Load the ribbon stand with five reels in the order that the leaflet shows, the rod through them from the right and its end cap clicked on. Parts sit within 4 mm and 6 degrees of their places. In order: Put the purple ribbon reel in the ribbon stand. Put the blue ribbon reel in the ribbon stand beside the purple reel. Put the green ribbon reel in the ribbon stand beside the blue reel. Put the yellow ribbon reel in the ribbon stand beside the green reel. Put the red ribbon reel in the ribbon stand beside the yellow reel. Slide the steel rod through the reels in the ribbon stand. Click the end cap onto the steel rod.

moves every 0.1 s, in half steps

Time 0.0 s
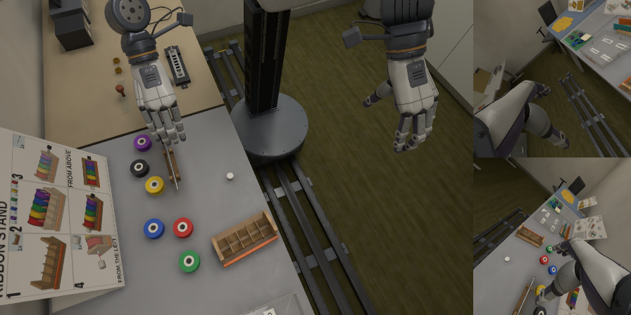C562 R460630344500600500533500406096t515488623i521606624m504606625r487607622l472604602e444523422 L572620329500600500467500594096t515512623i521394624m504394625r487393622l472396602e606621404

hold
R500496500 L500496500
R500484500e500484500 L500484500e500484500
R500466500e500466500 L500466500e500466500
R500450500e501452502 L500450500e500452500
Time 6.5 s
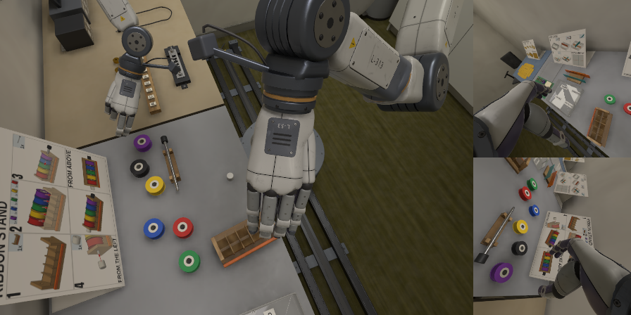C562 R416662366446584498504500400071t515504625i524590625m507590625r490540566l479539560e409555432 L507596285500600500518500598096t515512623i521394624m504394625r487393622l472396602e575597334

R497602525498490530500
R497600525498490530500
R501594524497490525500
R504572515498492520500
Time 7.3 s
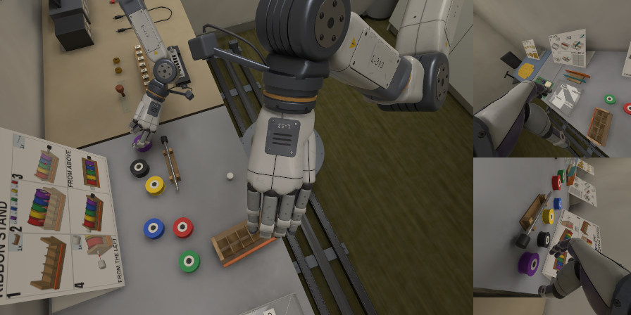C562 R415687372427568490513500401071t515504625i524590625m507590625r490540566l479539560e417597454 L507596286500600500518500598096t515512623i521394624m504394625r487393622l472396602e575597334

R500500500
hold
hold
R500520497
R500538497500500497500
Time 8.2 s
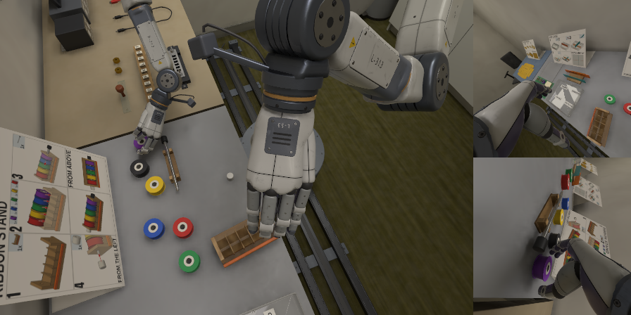C562 R415698371428568491513500401071t515504625i524590625m507590625r490540566l479539560e422607456 L507596286500600500518500598096t515512623i521394624m504394625r487393622l472396602e575597334

R502516499
R500506500
hold
hold
Rt500505500i500494500m500494500
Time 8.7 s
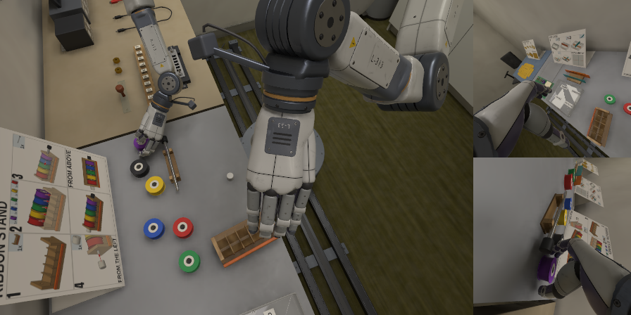C562 R415700371428569491513500401071t515504625i524590625m507590625r490540566l479539560e423609456 L507596286500600500518500598096t515512623i521394624m504394625r487393622l472396602e575597334

Rt500511500i500488500m500488500
Rt500511500m500488500
Rt500510500i500488500m500488500
Rt500499500i500499500m500495500
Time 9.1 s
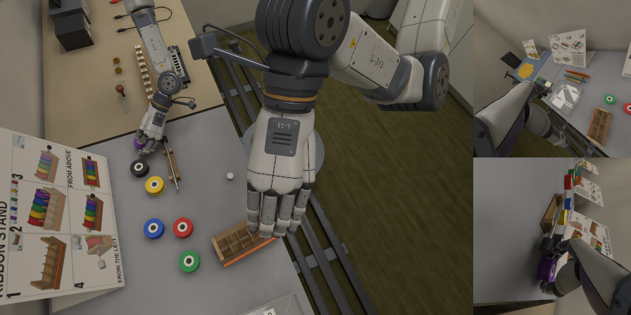C562 R415700371428569491513500401052t515512625i524579626m507579626r490540566l479539560e423609456 L507596286500600500518500598096t515512623i521394624m504394625r487393622l472396602e575597334

Rt500505499i500499499m499499499r500500499
Rt501512498i499497499m499498498r500500497l501500497
Rt501516498i499495499m500497498
R502496499i499494500m500495499r500500497
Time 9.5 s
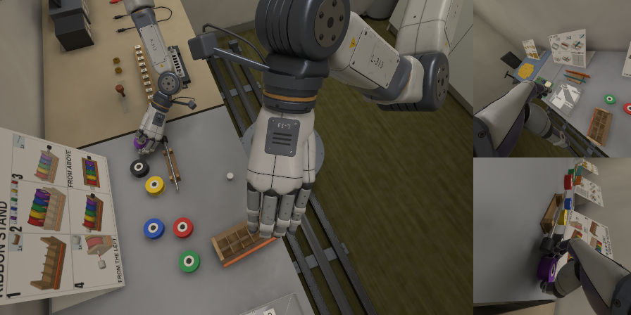C562 R415700371428569491513500401051t515513624i524579625m506579625r490540564l479539557e423609456 L507596286500600500518500598096t515512623i521394624m504394625r487393622l472396602e575597334

R509476493499500496500t500514499i500491500m500492499r500500497l501500497
R519454482500498490500r500500497
R540448467502496480500i499491499r500500497
R559454452505494471500r500500497l500500498
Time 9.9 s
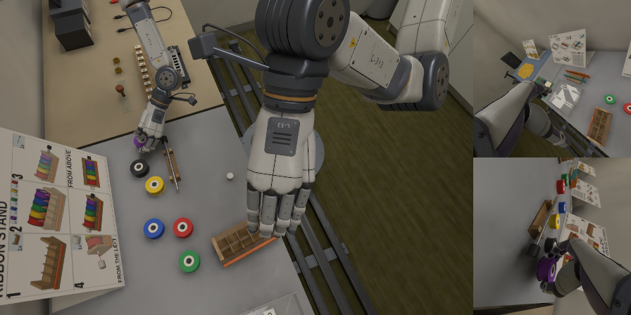C562 R419693368433573490514500401050t515513624i524578626m506578625r490540560l479539555e420603454 L507596286500600500518500598096t515512623i521394624m504394625r487393622l472396602e575597334

R572464439507492464500
R577470436508490461500
R578476434508490461500t501516498r500501498l500501498
R580474433508492461500
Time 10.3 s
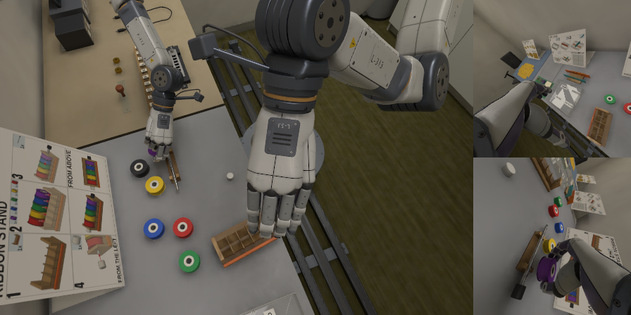C562 R435687356453588491520500402050t515513624i523578626m506578625r491540558l479540553e417602447 L507596286500600500518500598096t515512623i521394624m504394625r487393622l472396602e575597334

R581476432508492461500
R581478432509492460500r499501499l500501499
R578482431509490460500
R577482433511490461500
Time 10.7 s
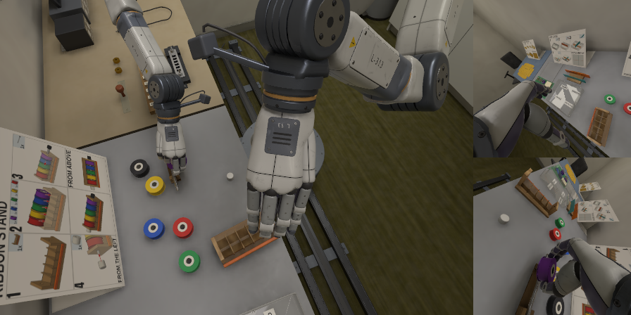C562 R451683342479598495526500403050t515513624i523578626m506578625r490541556l478541551e418607436 L507596286500600500518500598096t515512623i521394624m504394625r487393622l472396602e575596334

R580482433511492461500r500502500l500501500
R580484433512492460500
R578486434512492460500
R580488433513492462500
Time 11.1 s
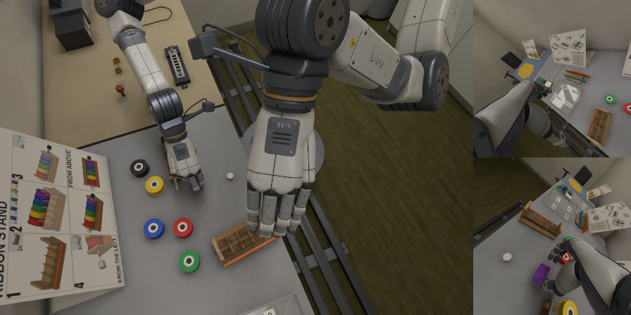C562 R468680329505600502532500405034t515524623i523572625m506573624r490543556l478542551e421613423 L507596286500600500518500598096t515512623i521394624m504394625r487393622l472396602e575596334

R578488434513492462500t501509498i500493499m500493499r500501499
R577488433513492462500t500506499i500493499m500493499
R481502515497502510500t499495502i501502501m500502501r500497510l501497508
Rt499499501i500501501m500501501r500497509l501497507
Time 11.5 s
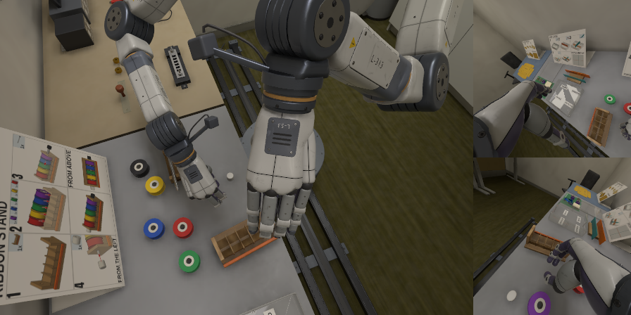C562 R480679320521597509535501407021t516531622i523566624m506567623r490542558l478541552e426618412 L508596285500600500518500598096t515512623i521394624m504394625r487393622l472396602e575597334

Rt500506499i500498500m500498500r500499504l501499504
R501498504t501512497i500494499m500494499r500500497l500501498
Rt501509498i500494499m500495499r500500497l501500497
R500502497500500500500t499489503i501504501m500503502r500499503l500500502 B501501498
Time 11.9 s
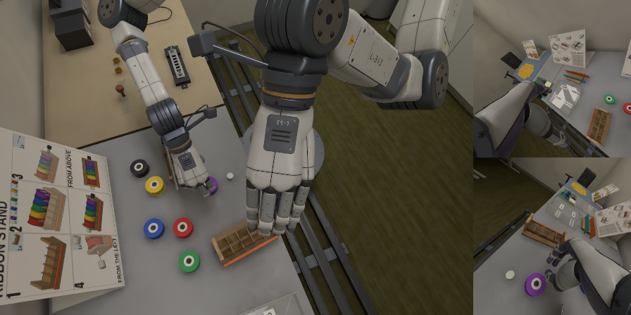C562 R474680325514599506534501406011t516538621i523563624m506564623r490540561l479540555e423615417 L507596286500600500518500598096t515512623i521394624m504394625r487393622l472396602e575597334

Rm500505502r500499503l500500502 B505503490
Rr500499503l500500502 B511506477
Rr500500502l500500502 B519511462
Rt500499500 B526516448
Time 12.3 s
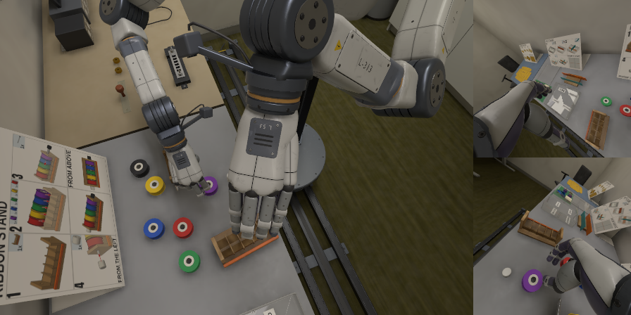C562 R469679326514599504528500404030t515524625i524569625m506569625r490539565l479539558e424615420 L500595285500600500524500597096t515512623i521394624m504394625r487393622l472396602e570597328

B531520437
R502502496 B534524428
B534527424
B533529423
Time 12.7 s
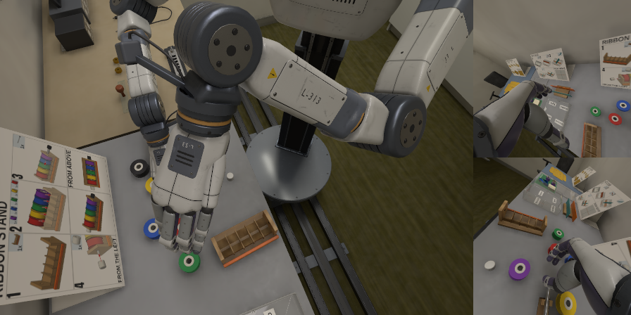C562 R456680328515599502509501400030t515525625i524569625m506569625r490540566l479540559e429615430 L478596281500600500542500591096t515512623i521394624m504394625r487393622l472396602e555596311

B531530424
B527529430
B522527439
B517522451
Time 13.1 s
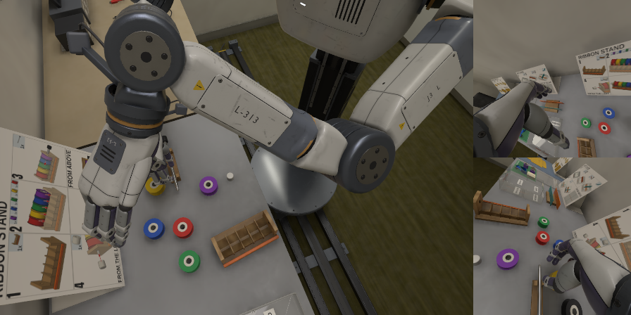C562 R446680334515599499489501401030t515525625i524569625m506569625r490540566l479540559e440615440 L458596284500600500559500580096t515512623i521394624m504394625r487393622l472396602e540596298

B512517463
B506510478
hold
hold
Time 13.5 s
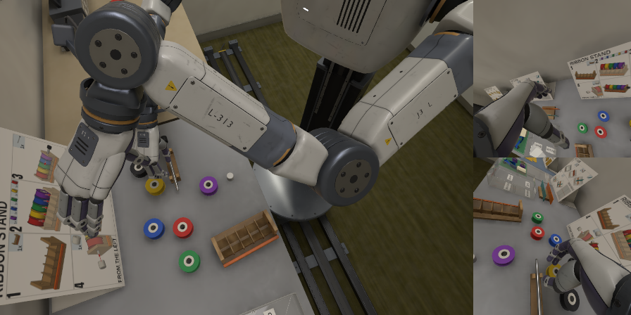C562 R443680338515599498481501402030t515525625i524569625m506569625r490540566l479540559e446615443 L452596287500600500565500576096t515512623i521394624m504394625r487393622l472396602e534596295

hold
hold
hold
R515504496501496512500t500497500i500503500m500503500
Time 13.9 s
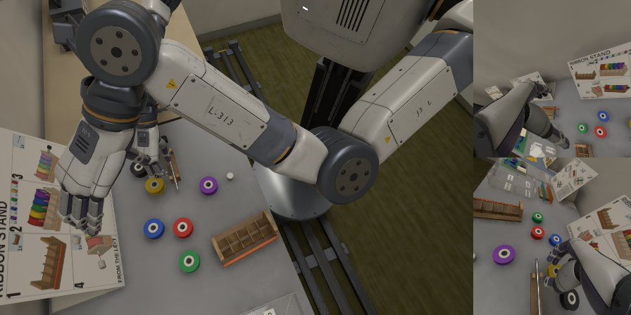C562 R443680338515599498482501402030t515525625i524569625m506569625r490540566l479540559e445615443 L452596288500600500565500576096t515512623i521394624m504394625r487393622l472396602e534597295

R531506494504492525500t500485500i500515500m500515500
R545510490506488534500t500479500i500521500m500521500
R547510489505488539500
R549512488505488539500
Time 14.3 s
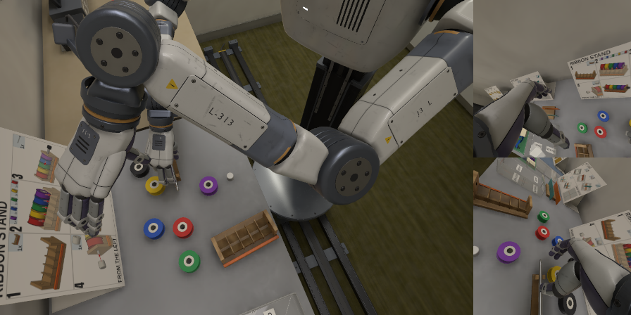C562 R450681336494600501488501401067t515506625i524588626m506588626r490540566l479540559e448620441 L452596287500600500565500576096t515512623i521394624m504394625r487393622l472396602e534597295

R549512488503488540500
R548512490502486539500
R548512490501486540500
R548514490501486540500
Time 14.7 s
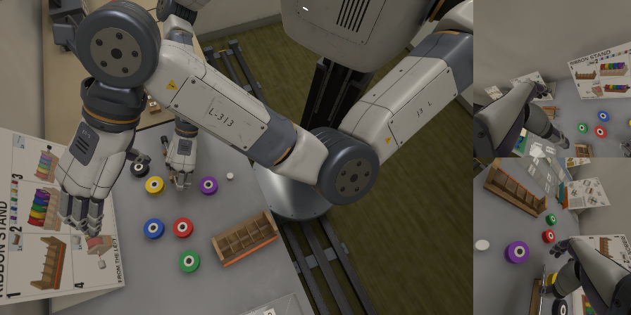C562 R458684334468595501497500400072t515503625i524590625m506591625r490540566l479540559e455628438 L452596287500600500565500576096t515512623i521394624m504394625r487393622l472396602e534597295

R547514489501488540500
R547516492499488541500
R547514492498488540500
R547516492497486538500
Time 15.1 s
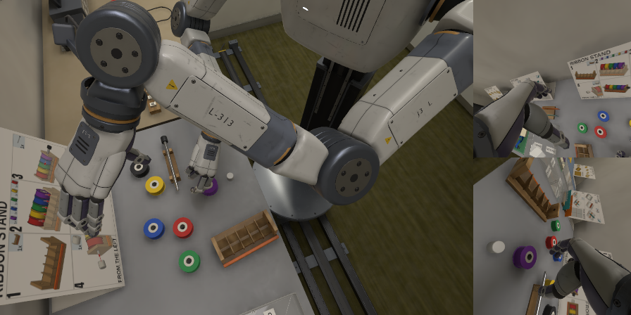C562 R467686332443582497505500400072t515503625i524590625m506591625r490540566l479540559e463636435 L452596287500600500565500576096t515512623i521394624m504394625r487393622l472396602e534597295

R542512492497488535500
R534510494498490530500
R522506496498494520500
R510504497499496511500
